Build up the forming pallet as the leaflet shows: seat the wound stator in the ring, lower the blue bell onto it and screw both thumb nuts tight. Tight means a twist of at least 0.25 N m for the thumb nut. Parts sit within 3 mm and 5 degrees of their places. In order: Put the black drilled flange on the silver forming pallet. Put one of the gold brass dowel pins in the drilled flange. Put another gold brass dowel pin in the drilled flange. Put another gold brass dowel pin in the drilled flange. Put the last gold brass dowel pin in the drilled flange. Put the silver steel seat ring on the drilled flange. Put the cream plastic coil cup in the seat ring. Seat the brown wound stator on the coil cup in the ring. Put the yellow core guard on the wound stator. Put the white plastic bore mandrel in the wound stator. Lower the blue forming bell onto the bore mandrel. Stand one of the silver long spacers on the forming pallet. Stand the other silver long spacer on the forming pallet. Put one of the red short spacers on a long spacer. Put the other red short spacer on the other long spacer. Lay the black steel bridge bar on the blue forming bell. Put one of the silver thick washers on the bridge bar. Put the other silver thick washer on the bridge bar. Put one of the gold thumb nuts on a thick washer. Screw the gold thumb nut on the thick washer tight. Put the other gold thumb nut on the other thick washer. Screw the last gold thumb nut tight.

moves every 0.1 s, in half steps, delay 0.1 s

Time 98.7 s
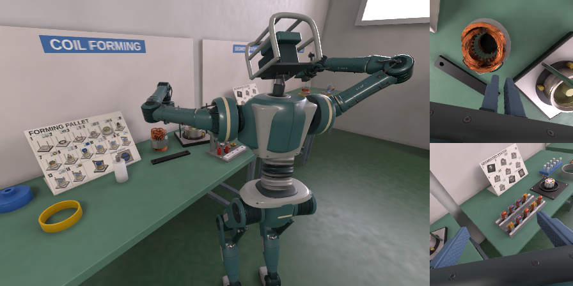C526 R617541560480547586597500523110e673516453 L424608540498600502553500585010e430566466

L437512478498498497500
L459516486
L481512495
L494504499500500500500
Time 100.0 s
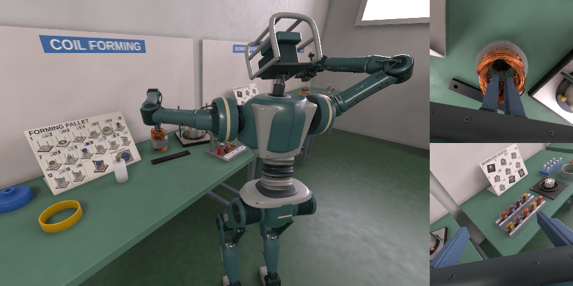C526 R617541560480547586597500523110e673516453 L412618536500600500566500576010e429569463

L499552498
L500552500
L498548501
L498536501
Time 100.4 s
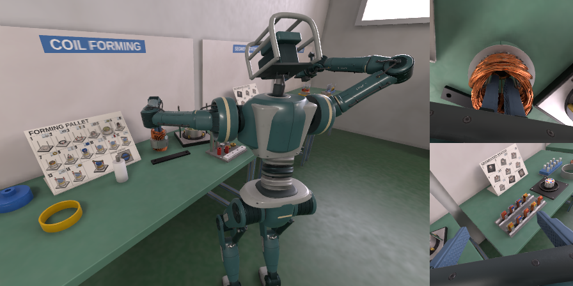C526 R617541560480547586597500523110e673516453 L412629536500600500565500576010e430573463

L500524500500500500540
L500514500500500500540
L500506500500500500540
L500502500500500500540
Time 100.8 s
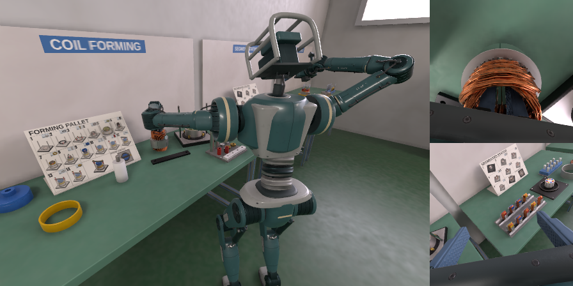C526 R617541560480547586597500523110e673516453 L412635536500600500566500575020e430574464

L499500498500500500540
L500500500502500499540
L500500500502500499540
L500500500502500499540
L499500498502500499540
L499500498502500499540
L499500498502500499540
L500500500502500499540
L500500500502500499540
L500500500502500499540
L499500498502500499540
L499494498502500499540
L499486498502500499540
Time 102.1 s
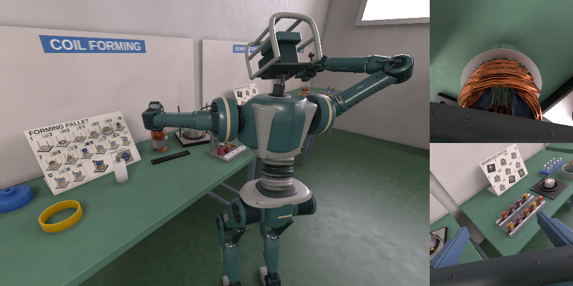C526 R617541560480547586597500523110e673516453 L412636536500600500566501575028e430575464

L500478500502500499540
L500468500502500499540
L500460500502500499540
L502452503502500499540
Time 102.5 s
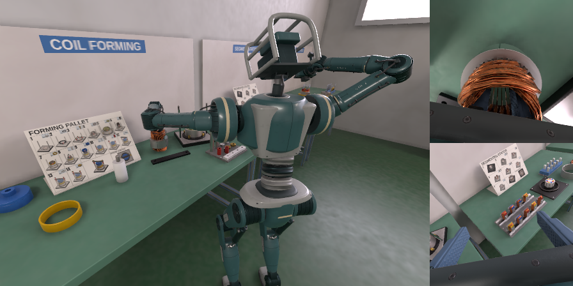C526 R616541560480547586597500523110e673516453 L412635536500600499566501575028e430574463

L505452504503500500540
L504456502503500500540
L503460500500500500540
L503458500500500500540
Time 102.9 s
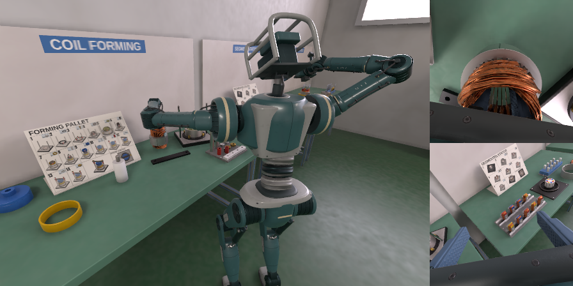C526 R616541560480547586597500523110e673516453 L412630536500600500566500575028e430573463

L507450502503500500540
L507440499503500500540
L512430499501500502540e497472500
L517422499500500500540
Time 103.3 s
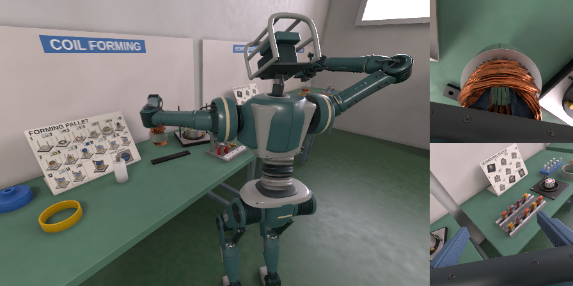C526 R616541560480547586597500523110e673516453 L413624536500600500566500575028e429571463

L528418501503500500540
L540418499503500500540
L550428499500500500540
L556438500500500500540
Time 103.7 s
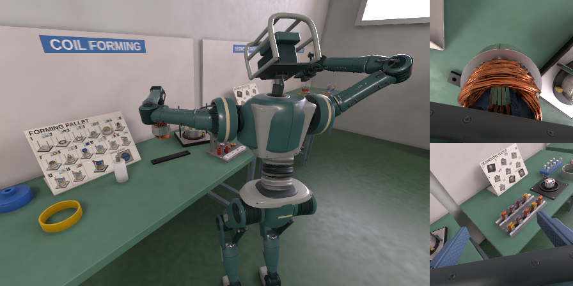C526 R616541560480547586597500523110e673516453 L419612536500600499566500575028e429567462

L558452500503500500540
L556462500503500500540
L546470497502500499540
L537474499502502499540
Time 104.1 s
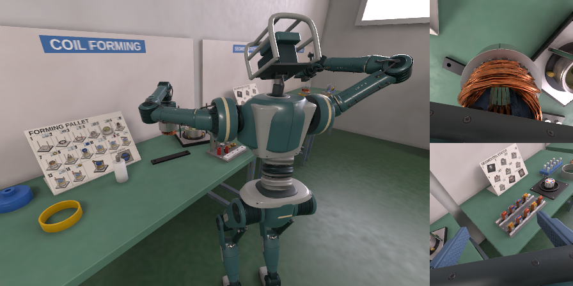C526 R616541560480547586597500523110e673516453 L430607536500600499566500576028e429566462

L527476499500500500540
L524478499500500500540
L526478500503500500540
L528478501503500500540
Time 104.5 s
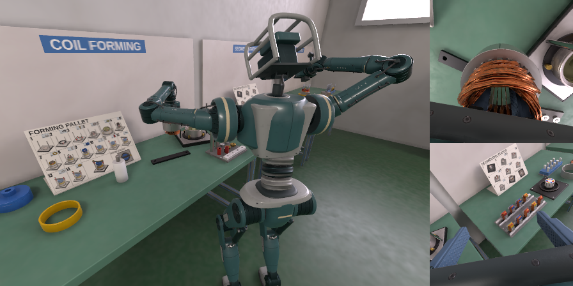C526 R616541560480547586597500523110e673516453 L435607536500600499566500575028e429566463

L535478503500500500540
L543478507500500500540
L553478517502500499540
L558476526502500499540
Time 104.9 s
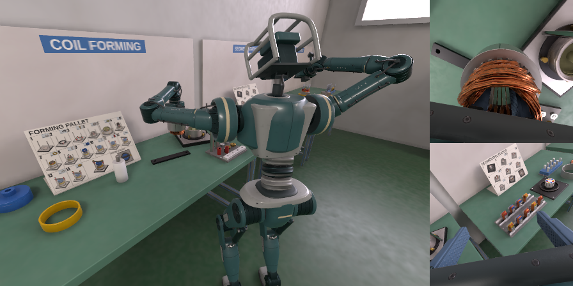C526 R616541560480547586597500523110e673516453 L443607537500600499565500576028e430566464

L558478539500500500540
L555478551501500502540
L548478559503502500540
L542476564502502499540
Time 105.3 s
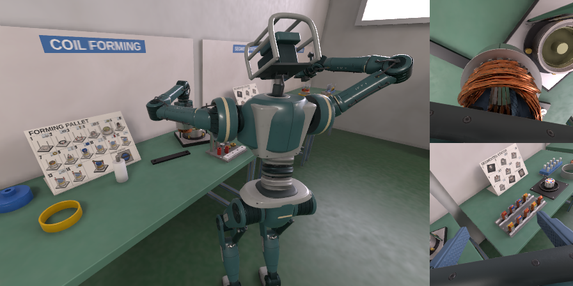C526 R616541560480547586597500523110e673516453 L454607546500600499565501576028e433566474

L533476568502500499540
L526478573503500500540
L519478571501500502540
L515476569501500502540
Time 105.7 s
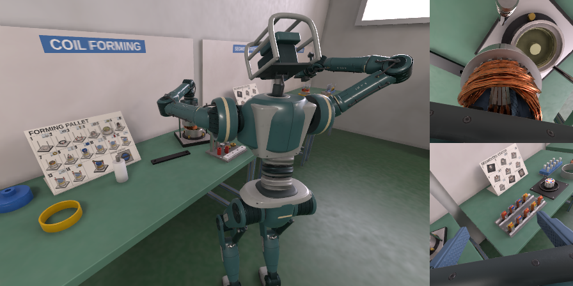C526 R616541560480547586597500523110e673516453 L460607561500600499566500575028e442566488

L513474563503500500540
L510476555503500500540
L507476545503500500540
L505476536503500500540
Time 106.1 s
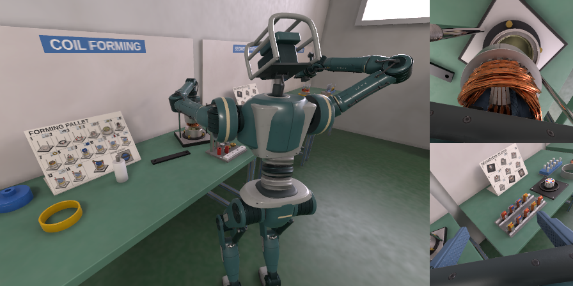C526 R616541561480547586597500523110e673516453 L462607575500600499566501576028e453564500

L505474526503500500540
L505474516501500502540
L503474508501500502540
L501474502503500500540
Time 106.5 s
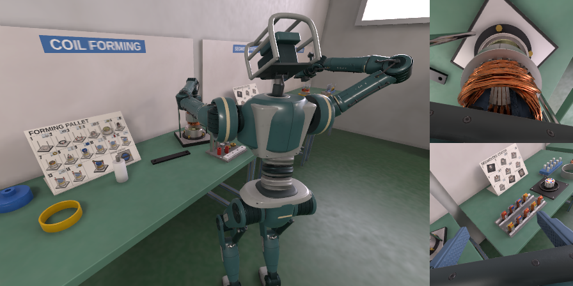C526 R616541561480547586597500523110e673516453 L463607580500600499565501576028e461562506

L500476497503500500540
L500476497501500502540
L502476496501500502540
L503474498502500499540
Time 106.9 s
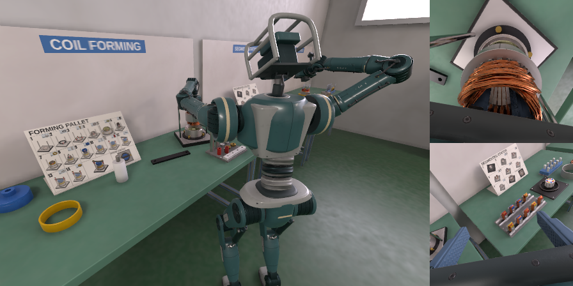C526 R616541560480547586597500523110e673516453 L463607580500600499566501576028e462562506

L503474498502500499540
L503474498501500502540
L503476498501500502540
L502474496501500502540
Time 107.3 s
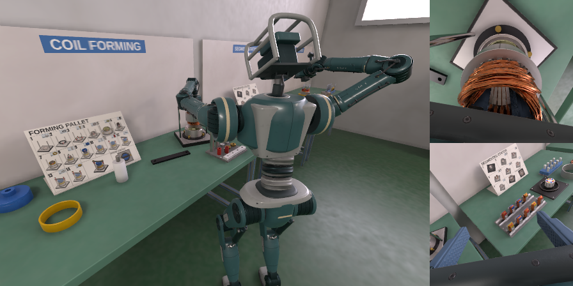C526 R616541561480547586597500523110e673516453 L463607580500600499565501576028e462562506

L500476497502500499540
L502474499502500499540
L503476498502500499540
L505474496501500502540
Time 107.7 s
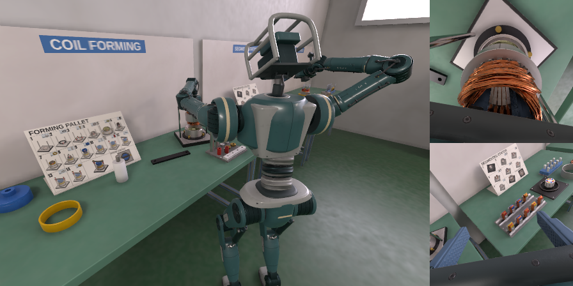C526 R616541561480547586597500523110e673516453 L463607580501600499565500576028e462562506

L502474496501500502540
L502478499501500502540
L501488502500500500540
L501496504500500500540
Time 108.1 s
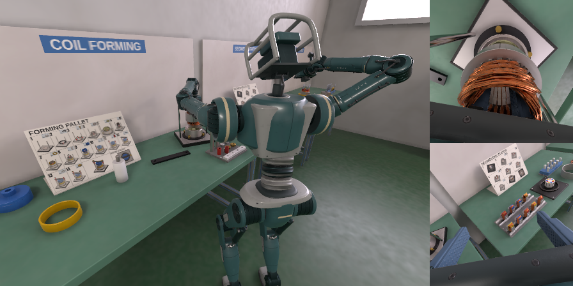C526 R616541560480547586597500523110e673516453 L463607580500600499565501576028e461562506

L499502506501500502540
L500504503501500502540
L502504499503500500540
L503502498502500499540
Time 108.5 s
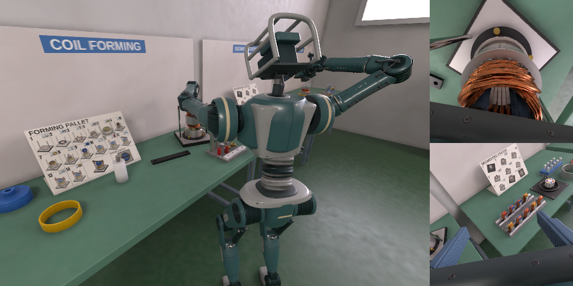C526 R616541561480547586597500523110e673516453 L462613582500600499565501576028e463564507

L502500499500500500540
L502496499501500502540
L503492498501500502540
L502488496502500499540
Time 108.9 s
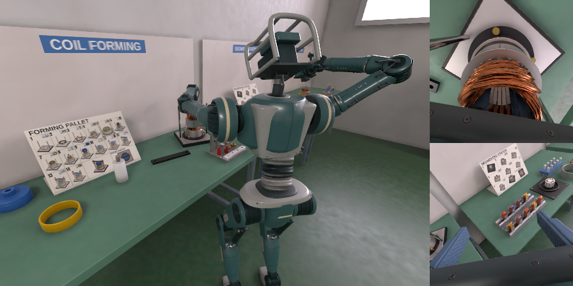C526 R616541561480547586597500523110e673516453 L463618582500600499566501576028e463567507

L502488499502500499540
L502488499501500502540
L502494499501500502540
L502500499501500502540
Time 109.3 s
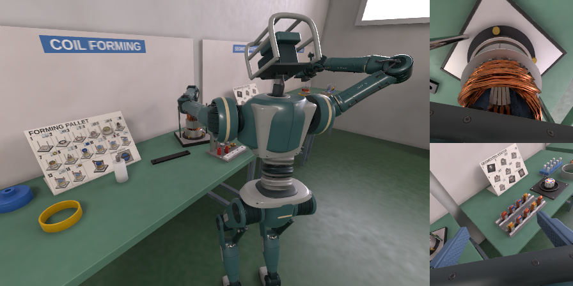C526 R616541560480547586597500523110e673516453 L463619581500600499565501576028e463568507

L502504499501500502540
L502508499501500502540
L502508499501500502540
L502508499501500502540
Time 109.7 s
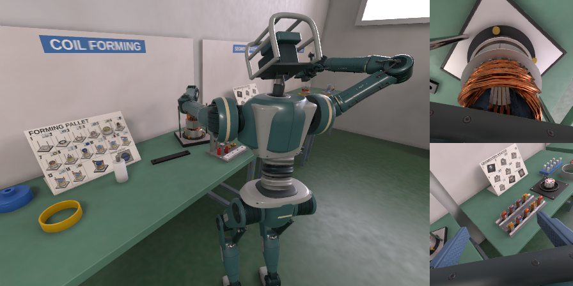C526 R616541560480547586597500523110e673516453 L462619581501600499565500576028e463568507

L502508499501500502540
L502508499502500503540
L502508499502500503540
L502508499502500503540
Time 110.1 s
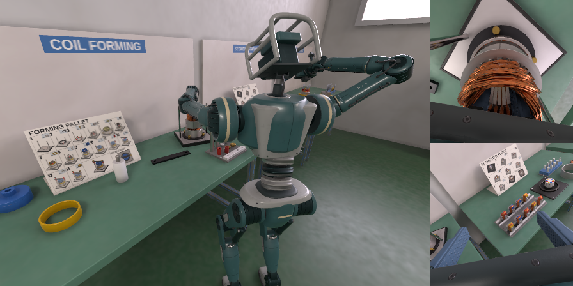C526 R616541560480547586597500523110e673516453 L463619581501600499566500576028e463568507

L500508500501500502540
L502508499502500503540
L502508499502500503540
L502508499502500503540
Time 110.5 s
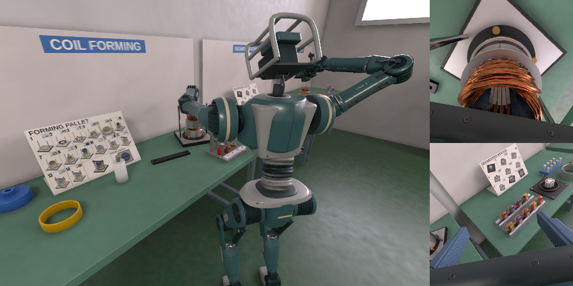C526 R616541560480547586597500523110e673516453 L463619581501600499566500576028e463568507

L500508500502500503540
L500508500502500503540
L502502499502500503540
L502490499502500503540
L502488499502500503540
L503500498502500503540
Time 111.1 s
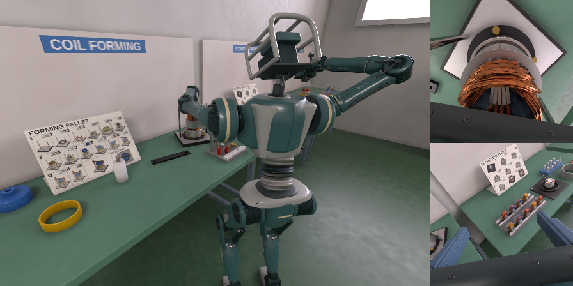C526 R616541560480547586597500523110e673516453 L463619581501600499566501576028e463568507

L503506498501500502540
L502508499501500502540
L502508499501500502540
L502508499501500502540
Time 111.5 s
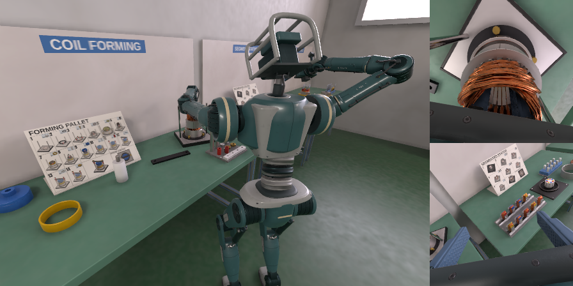C526 R616541560480547586597500523110e673516453 L463619581501600499565500576028e463568507

L502508499501500502540
L502508499501500502540
L504508499502500503540
L504508499502500503540
